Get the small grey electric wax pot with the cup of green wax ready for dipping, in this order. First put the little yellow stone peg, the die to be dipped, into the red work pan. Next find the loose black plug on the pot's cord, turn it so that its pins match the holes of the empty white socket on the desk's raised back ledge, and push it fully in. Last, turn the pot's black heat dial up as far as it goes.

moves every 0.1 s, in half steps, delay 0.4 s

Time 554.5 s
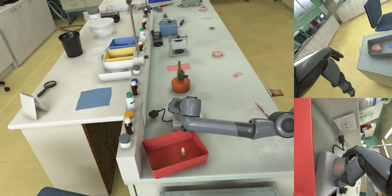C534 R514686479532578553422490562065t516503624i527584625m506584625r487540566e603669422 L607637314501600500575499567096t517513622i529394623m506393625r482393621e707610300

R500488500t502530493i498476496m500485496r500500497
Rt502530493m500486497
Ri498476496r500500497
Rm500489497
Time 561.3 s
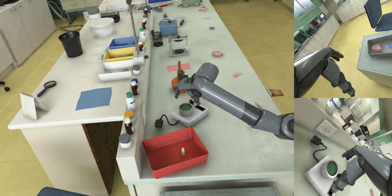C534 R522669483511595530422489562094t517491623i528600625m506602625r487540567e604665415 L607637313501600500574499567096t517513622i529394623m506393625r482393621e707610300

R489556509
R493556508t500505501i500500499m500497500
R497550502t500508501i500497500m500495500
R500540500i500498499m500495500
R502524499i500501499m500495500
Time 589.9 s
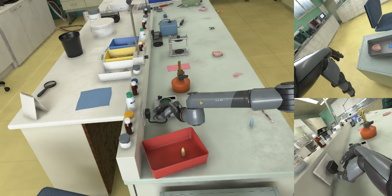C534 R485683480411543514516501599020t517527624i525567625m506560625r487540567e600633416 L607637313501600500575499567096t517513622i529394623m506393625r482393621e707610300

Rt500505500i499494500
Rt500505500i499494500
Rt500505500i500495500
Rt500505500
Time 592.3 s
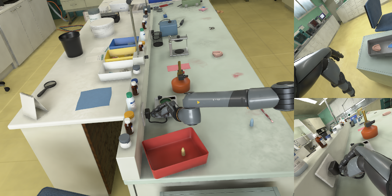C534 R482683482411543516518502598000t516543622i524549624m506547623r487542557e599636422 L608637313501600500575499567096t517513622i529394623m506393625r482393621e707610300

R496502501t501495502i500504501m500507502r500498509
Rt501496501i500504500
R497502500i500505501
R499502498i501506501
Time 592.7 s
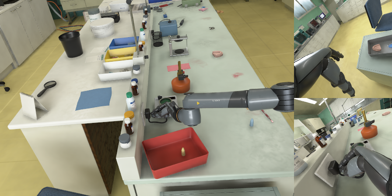C534 R482684481411543516518502598000t516543622i524551624m506548623r487542558e599636421 L607637313501600500574499567096t517513622i529394623m506393625r482393621e707610300

R500502497t501499500 L500500500
R503502498i500504501
R503502495i500501500
R502502493i500498500
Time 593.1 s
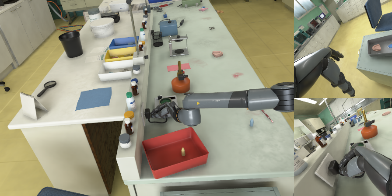C534 R482684481411543516518502598000t516539623i524553624m506555625r487540566e599636420 L607637313501600500574499567096t517513622i529394623m506393625r482393621e707610300

R499504496
R494502499
R491500502
R490500500
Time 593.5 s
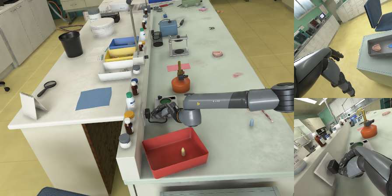C534 R482685481411543516518502598001t517539623i524558625m506555625r487540567e599636420 L607637314501600500575499567096t517513622i529394623m506393625r482393621e707610300

R486502501
R483502501
R482502499i500501500
Rt502502500 L494502502
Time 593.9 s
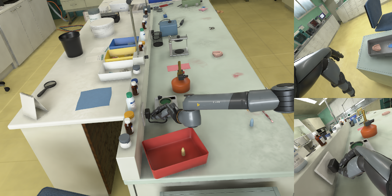C534 R482685480411543516518502598001t516538623i524555625m506555625r487540567e599637420 L607637313501600500575499567096t517513622i529394623m506393625r482393621e707610300

Ri500503501
R482502499
Rt503502500i500503501
hold
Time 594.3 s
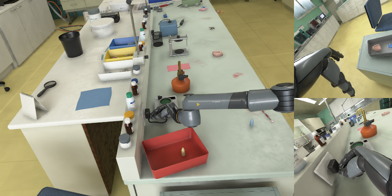C534 R482685481411543516519502598000t515537623i524553624m506555625r487540567e598637421 L608637313501600500575499567096t517513622i529394623m506393625r482393621e707610300

Ri500504501
R483502501
R481502502t504502500
R483504504i500504502
R481504505 L496502501
Ri500505502
Rt505503500
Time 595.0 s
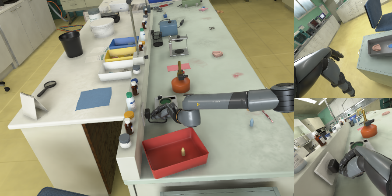C534 R482685481411543516518502598000t515538624i524554624m506555625r487540567e598637421 L607637313501600500574499567096t517513622i529394623m506393625r482393621e707610300

Ri501507502
hold
R480504503t506503499
Rt506503499i501507502
R486504501i501508502
R497502500t506504499
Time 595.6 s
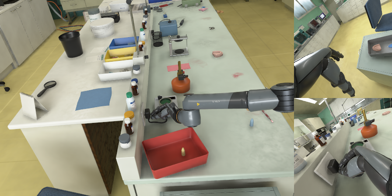C534 R482685481411543516518502598000t515538624i524553624m506555625r487540567e598637421 L608637313501600500574499567096t517513622i529394623m506393625r482393621e707610300

R506502498
R505500496
R504496492t499500500i500497499
R502496486t497498501i500495499
R497498487t496497501i500495499 L500498500
R492500493i500497499
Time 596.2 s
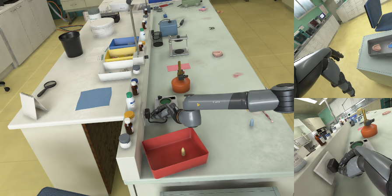C534 R482686481411543515518502598001t520541623i525560626m506555625r487540567e599636419 L607637313501600500575499567096t517513622i529394623m506393625r482393621e707610300

R490500500
R488500502
R483502498
R479502496i500502501
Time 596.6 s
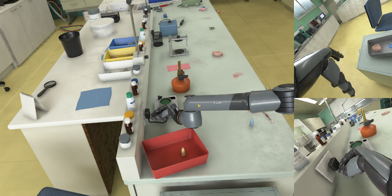C534 R482685478411543515518502598000t518539624i524557625m506555625r487540567e599636418 L607637313501600500574499567096t517513622i529394623m506393625r482393621e707610300

R479502493i500503502 L497502500
R478502489i500505503
R482502487
Ri501507503
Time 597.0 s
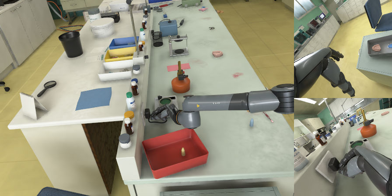C534 R482685479411543517519502598000t517538624i524552623m506555625r487540567e599638420 L607637314501600500575499567096t517513622i529394623m506393625r482393621e707610300

R479502493 L496504498
R480502498i501506502
R480504498
R480504498i501507502 L494502502
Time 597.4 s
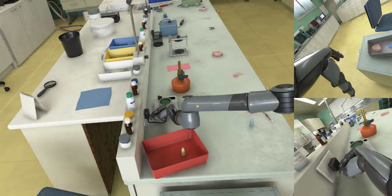C534 R481685479411543517520502598000t517538624i524552624m506555625r487540567e598639421 L607637314501600500575500567096t517513622i529394623m506393625r482393621e707610300

R480502501i501508502 L493502503
hold
Ri501509502
R481502495i501511503 L496502501
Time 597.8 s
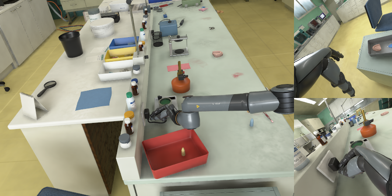C534 R481685478411543517520502598000t517538624i524553624m506555625r487540567e598639421 L608637313501600500574500567096t517513622i529394623m506393625r482393621e707610300

hold
R489500496i501511504
R508492494
R525486496502498499500t500499500i501512503m500501500 L497502500
R541480500504498499500i500503500
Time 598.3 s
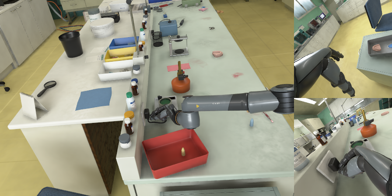C534 R481685479411543517519502598000t517538624i524553623m506555625r487540567e598639421 L607637313501600500574499567096t517513622i529394623m506393625r482393621e707610300

R546472509510492503500t500496500i500498498m500504500
R538470518517484505500t500495500m500505500
R528468526523478507500t500497500m500504500
R528464532527472509500t500493499i500505499m500508500
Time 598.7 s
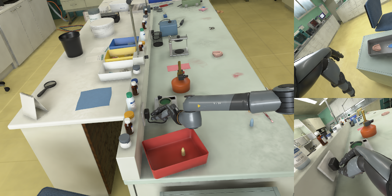C534 R483684478411543516518501598005t517538624i525563627m506555625r487540567e600635416 L607637313501600500574499567096t517513622i529394623m506393625r482393621e707610300

R530462535532468508500t500497500i500502500m500503500
R528464532532466505500t500492500i501507500m500508500
R523470533530464499500t500497500i500502500m500502500
R520478535529464495500t500492500i501507500m500507500
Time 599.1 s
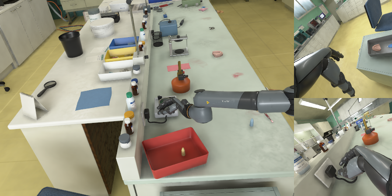C534 R491677481408539511507490599010t517534624i525561625m506560625r487540567e603632407 L607637314501600500575499567096t517513622i529394623m506393625r482393621e707610300

R519482533529464492500t500498500i500502500m500502500
R518486532528464488500t500493500i501507500m500507500
R515490532526466482500t500498500i500502500m500502500
R511494532525468477500t500492500i501507500m500507500
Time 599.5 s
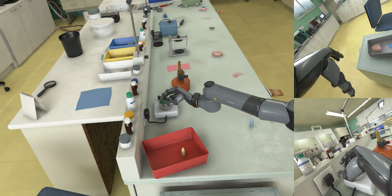C534 R496670487406535497486469594021t517528624i525566625m506566625r487540567e604645404 L607637313501600500575499567096t517513622i529394623m506393625r482393621e707610300

R509496531524470473500t500498500i500502500m500502500
R508500529523470471500t500493500i501507500m500507500
R507502528521472468500t500498500i500502500m500502500
R505502529518476465500t500493500i501507500m500507500
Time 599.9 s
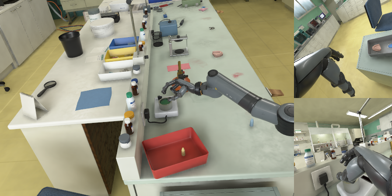C534 R501667494415548480455452575033t517522624i526572625m506572625r487540567e602654413 L607637313501600500574499567096t517513622i529394623m506393625r482393621e707610300

R504504527518480462500t500497500i500502500m500502500
R502506524517482461500t500492500i501507500m500507500
R500506523516484462500t500497500i500502500m500502500
R501506520514488466500t500493500i501507500m500507500
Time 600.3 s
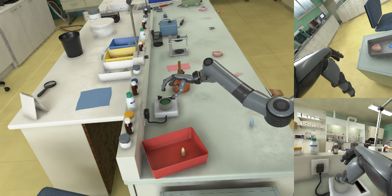C534 R503668499431567474432452556043t517517624i526577625m506577625r487540567e598656428 L607637313501600500574499567096t517513622i529394623m506393625r482393621e707610300

R501504517512490473500t500497500i500503500m500503500
R502504512509492480500t500492500i501508500m500508500
R501502507506496488500t500489500i501511500m500511500
Rt500484499i501515500m500516500
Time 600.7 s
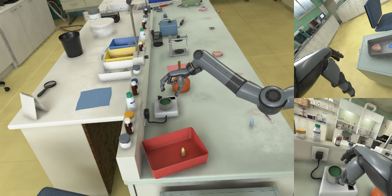C534 R504670505458587476413469539054t517511624i527582625m506582625r487540567e597653443 L607637313501600500575499567096t517513622i529394623m506393625r482393621e707610300

Rt500484498i501512499m500516500
Ri501507499
Ri500504499
hold
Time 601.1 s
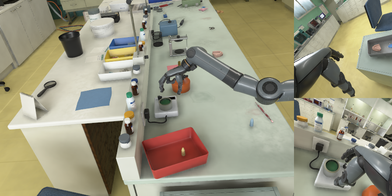C534 R505672509478596482406485531072t517503624i528591625m506591625r487540567e598649451 L607637313501600500575499567096t517513622i529394623m506393625r482393621e707610300

R495502494
R483510485499500498500
R473520478500502497500t500502501i500501500m500498500
R466528473t500501501m500499500
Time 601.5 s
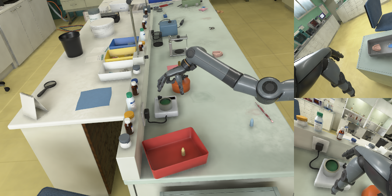C534 R505672509478596482406485531096t516488622i529603625m506606625r487540567e598649451 L607637313501600500574499567096t517513622i529394623m506393625r482393621e707610300

R469534474499502498500t500503501i500499500m500498500
R479536483
R491536495t500503501i499493501m500496500
R498534497t500508501i499493501m500496500e501512494
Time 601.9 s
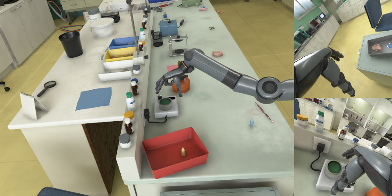C534 R502674506479596481406486531096t516487622i529604624m506606625r487540567e598649451 L607637313501600500575499567096t517513622i529394623m506393625r482393621e707610300

R502526499t500504501m500496500
Rt500506500i500496500m500496500
R501502502t500504500i500497500m500496500
Ri500497500m500496500
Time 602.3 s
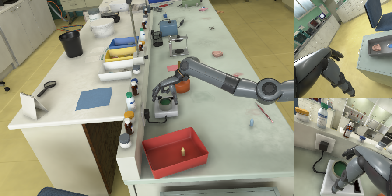C534 R497682502480596481406487532096t517490623i529602624m506604625r487540567e598651452 L607637313501600500574499567096t517513622i529394623m506393625r482393621e707610300

Rt500504500i500497500m500496500
R500498500t500504500i500497500m500496500
Ri500497500m500495500
Rt500504500i500497500m500495500
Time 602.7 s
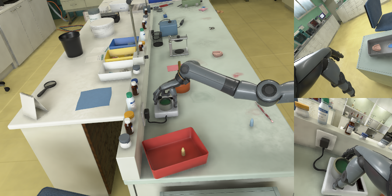C534 R497686502480596481406487532082t517498624i528595625m506599625r487540567e598653451 L607637313501600500574499567096t517513622i529394623m506393625r482393621e707610300

Rt500504500i500497500m500495500
Ri500497500m500495500
Rt500503500i500497500m500495500
Rt500503500i500497500m500495500
Rt500504500i500497500m500495500
